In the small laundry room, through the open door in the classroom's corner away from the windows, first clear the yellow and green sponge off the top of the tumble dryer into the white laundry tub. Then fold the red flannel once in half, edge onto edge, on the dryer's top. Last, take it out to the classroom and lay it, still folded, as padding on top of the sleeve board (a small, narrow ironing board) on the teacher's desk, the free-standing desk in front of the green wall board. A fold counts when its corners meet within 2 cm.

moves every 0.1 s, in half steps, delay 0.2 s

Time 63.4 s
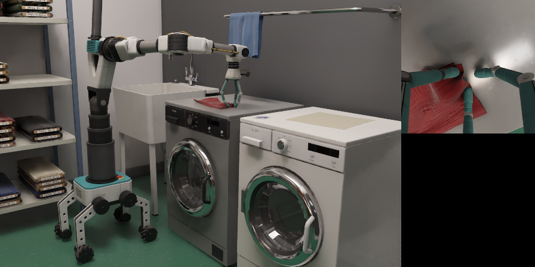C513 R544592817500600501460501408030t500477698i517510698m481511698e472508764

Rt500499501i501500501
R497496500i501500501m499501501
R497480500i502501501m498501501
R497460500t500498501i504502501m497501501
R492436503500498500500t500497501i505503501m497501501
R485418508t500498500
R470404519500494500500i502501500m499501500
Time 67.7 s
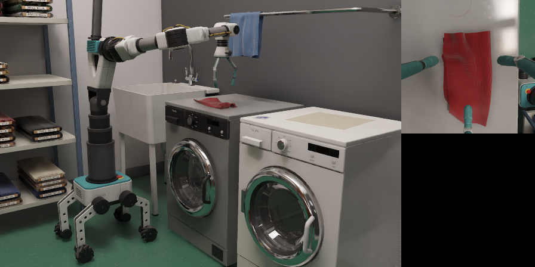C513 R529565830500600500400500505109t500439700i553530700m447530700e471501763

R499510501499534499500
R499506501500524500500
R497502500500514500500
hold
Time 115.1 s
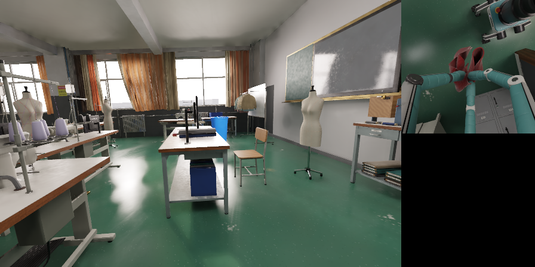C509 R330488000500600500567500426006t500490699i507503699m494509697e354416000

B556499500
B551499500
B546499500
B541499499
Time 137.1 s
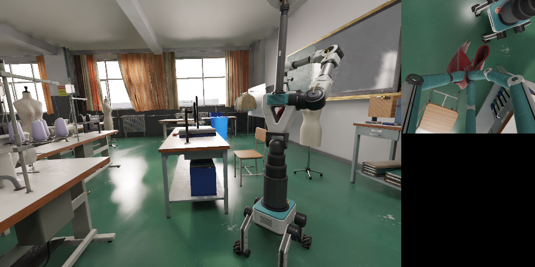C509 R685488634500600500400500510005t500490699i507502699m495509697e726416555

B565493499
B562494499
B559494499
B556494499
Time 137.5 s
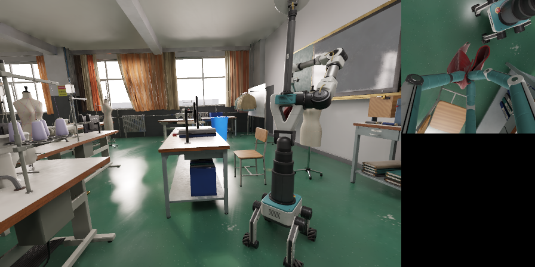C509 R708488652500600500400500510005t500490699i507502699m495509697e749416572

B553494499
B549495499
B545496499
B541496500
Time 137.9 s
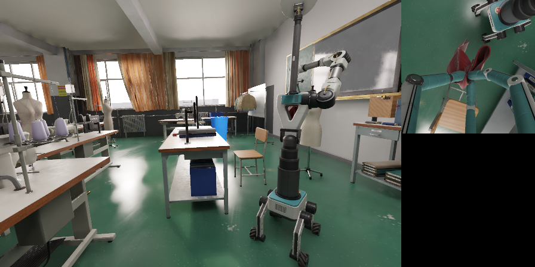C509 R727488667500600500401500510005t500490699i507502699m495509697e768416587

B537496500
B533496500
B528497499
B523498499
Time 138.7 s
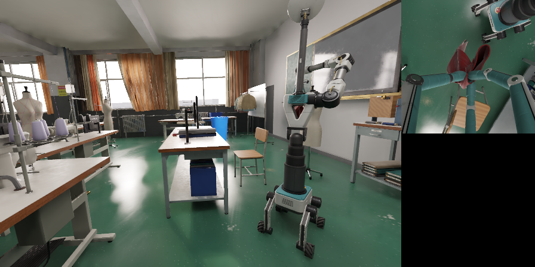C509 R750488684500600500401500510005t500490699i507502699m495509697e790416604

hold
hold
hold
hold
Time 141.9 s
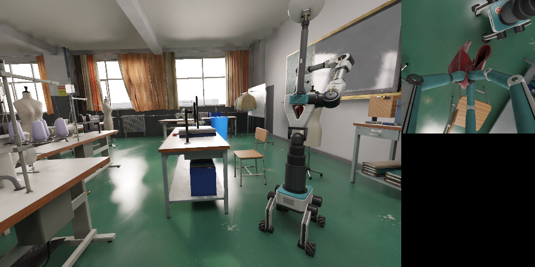C509 R752488687500600500400500509005t500490699i507502699m495509697e794416608

B543493524
B549493527
B555493531
B560493534
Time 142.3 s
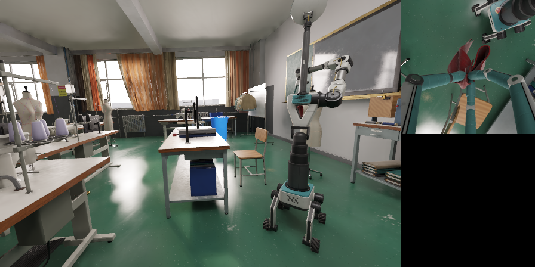C509 R759488699500600500400500504005t500490699i507502699m495509697e805416622

B564492536
B568491538
B571491540
B572491541
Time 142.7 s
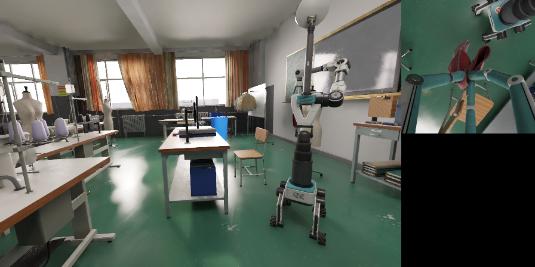C509 R769488720500600500400500494005t500490699i507502699m494509697e822416648

B573491541
B574491541
B573491541
B572491540
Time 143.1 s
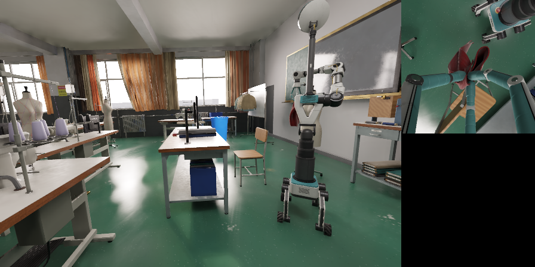C509 R778488746500600500402500482005t500490699i506502699m494509697e839416681

B569491539
B566492537
B562492535
B558492533
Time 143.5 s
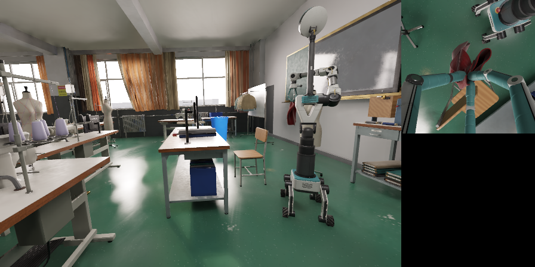C509 R784488773500600500404500471005t500490699i506503699m494509697e852416716

B553493530
B547494526
B540494523
B533495519
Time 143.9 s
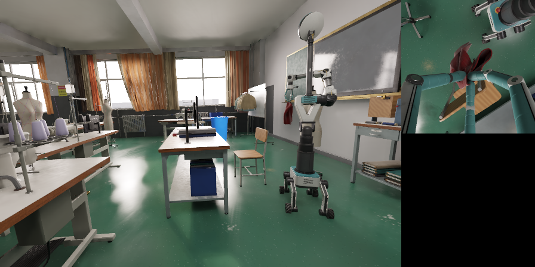C509 R786488796500600500408500461005t500490699i506503699m493509697e860416746

B526496515
B518498510
B510499506
B505499503
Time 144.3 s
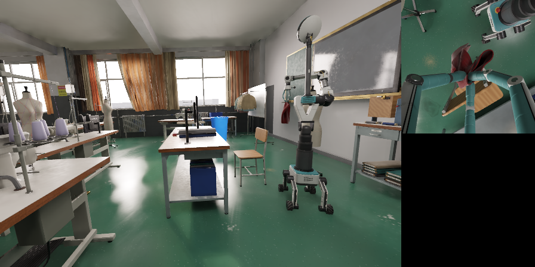C509 R787488810500600500410500456005t500490699i506503699m493508697e863416764

B508499503
B516500506
B527500510
B537500514
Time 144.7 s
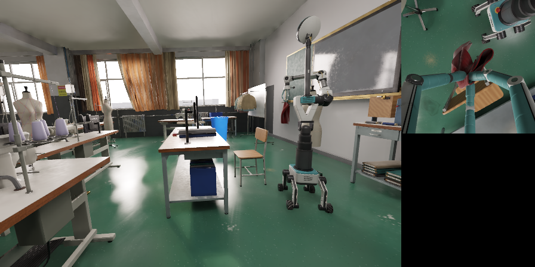C509 R786488813500600501411500455005t500490699i506503699m493508697e863416768

B546500517
B553501520
B560501522
B565501524
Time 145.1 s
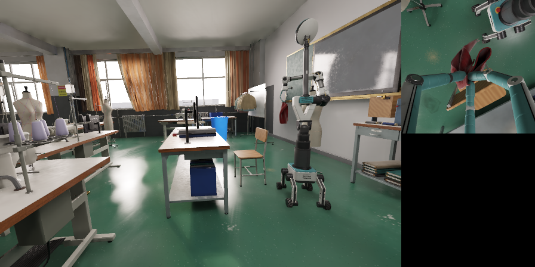C509 R786488827500600500412500452005t500490699i506503699m493508697e865416785

B569501526
B570501527
B571501527
B570501526
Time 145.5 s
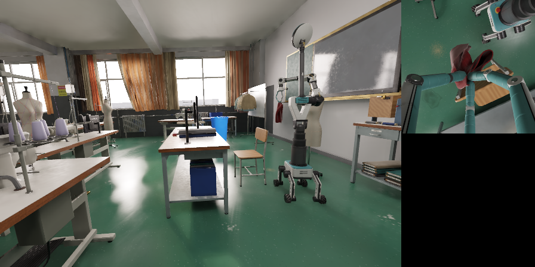C509 R783488853500600500416500446005t500490699i505503699m493508697e864416817

B567501525
B562501524
B557501522
B550501519
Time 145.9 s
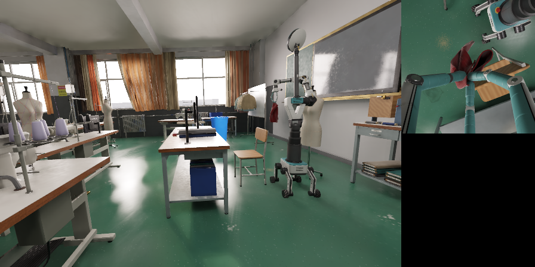C509 R778488881500600500421500439005t500490699i505503699m493508697e862416851

B541500516
B532500512
B522500509
B512500505
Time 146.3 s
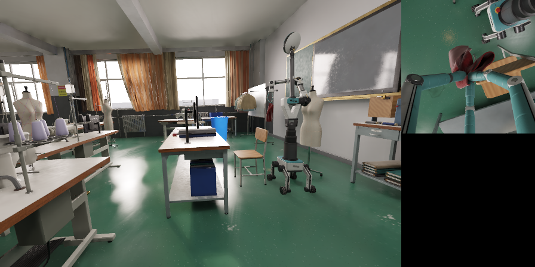C509 R773488901500600500424500435005t500490699i505503699m493508697e858416876

hold
hold
hold
hold
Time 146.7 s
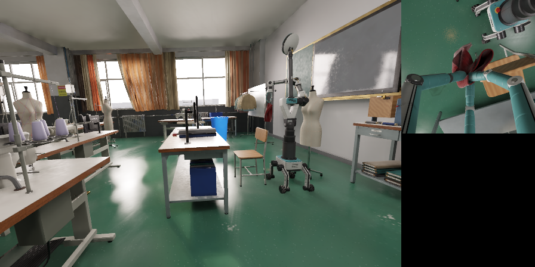C509 R771488907500600500425500434005t500490699i505503699m493508697e857416883

hold
hold
hold
hold
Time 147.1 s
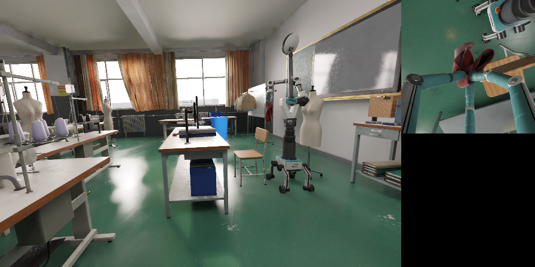C509 R771488907500600500425500434005t500490699i505503699m493508697e857416883

B504500500
B517501501
B533502502
B544503503
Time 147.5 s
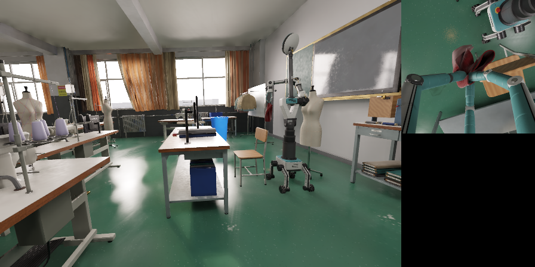C509 R771488907500600500425500434005t500490699i505503699m493508697e857416883

B548504503
B544503503
B532502502
B515501501
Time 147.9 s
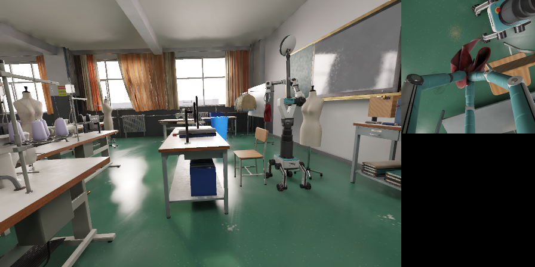C509 R769488924500600500426500433005t500490699i505503699m493508697e855416900

B506500501
B508500500
B515500500
B522500500
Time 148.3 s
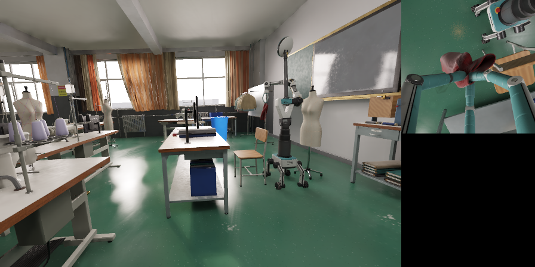C509 R767488932500600500426500433005t500490699i505503699m493508697e854416909

B528500500
B535500500
B541500500
B547500500
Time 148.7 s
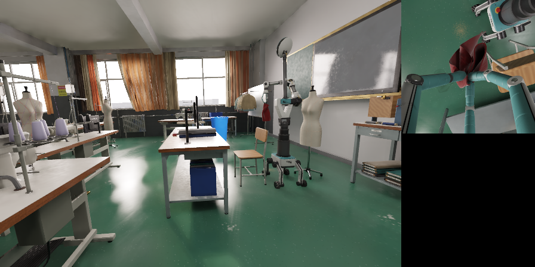C509 R767488940500600500426500433005t500490699i505503699m493508697e854416918

B552500500
B556500500
B560500500
B564500500
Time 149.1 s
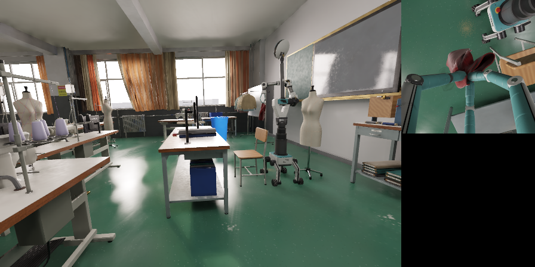C509 R766488959500600500426500433005t500490699i505503699m493508697e853416937

B568500500
B571500500
B573500499
B574500499
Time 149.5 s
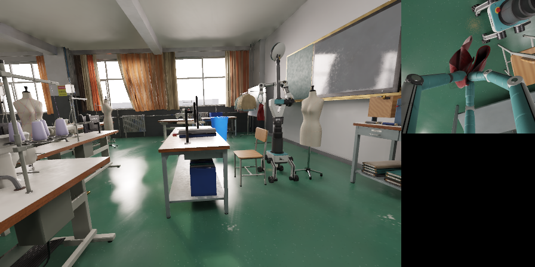C509 R765488986500600500426500433005t500490699i505503699m493508697e852416963

B575500500
B576500500
B576500500
B575500500
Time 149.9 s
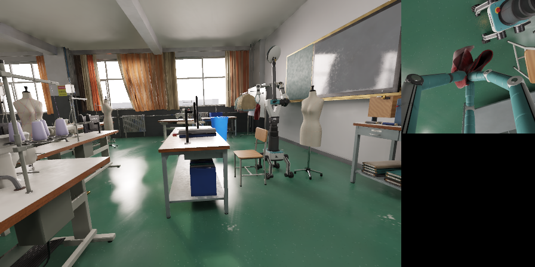C509 R764488999500600500426500433005t500490699i505503699m493508697e851416994

B573500500
B571500500
B569500500
B566500500
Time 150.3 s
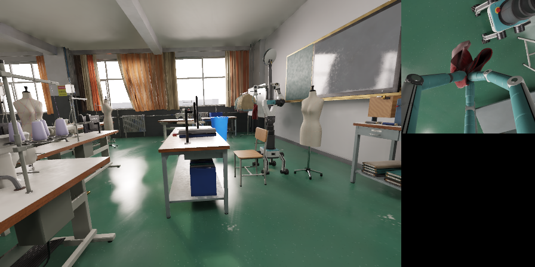C509 R763488999500600500426500433005t500490699i505503699m493508697e849416999

B562500500
B558500500
B554500500
B549500500
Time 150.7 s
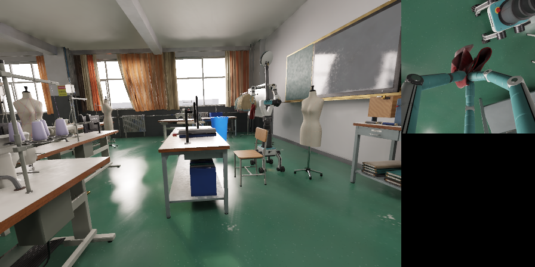C509 R762488999500600500426500433005t500490699i505503699m493508697e848416999

B543500500
B537500500
B531500500
B525500500
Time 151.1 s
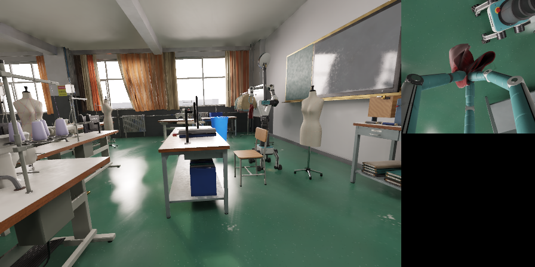C509 R761488999500600500426500433005t500490699i505503699m493508697e848416999

B518500500
B511500500
B505500500
B502501503
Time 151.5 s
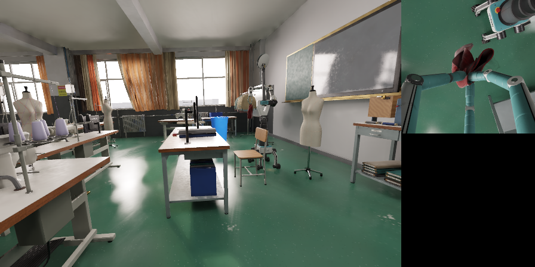C509 R761488999500600500426500433005t500490699i505503699m493508697e847416999

B503504509
B506507516
B509511523
B511514530
